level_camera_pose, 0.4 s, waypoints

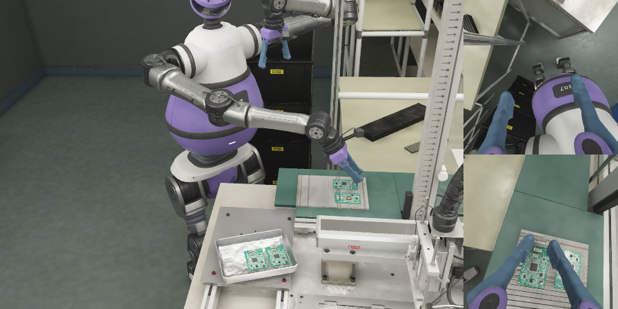R 334 921 1270, 58 81 -10, -16 0 -99, 25. L 109 686 1654, 0 100 0, -81 0 -59, 100. Camera 967, -3 54 84, 100 6 0
R583730567558581490484500401025 L527672664500600500419500441100

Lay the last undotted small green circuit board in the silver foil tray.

R583735567 L527672663
